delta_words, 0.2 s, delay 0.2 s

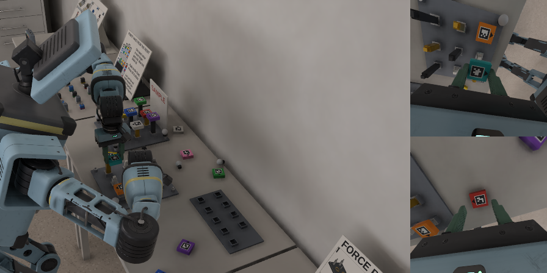R -144 1055 1138, 0 100 0, 35 0 -94, 57. L -260 980 1331, -1 100 0, -88 0 -48, 44. Base. Camera 1114, 3 55 84, 100 -6 0

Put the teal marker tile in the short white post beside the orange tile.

R right 0 L left 1 down 9 tipaway 0 close 6
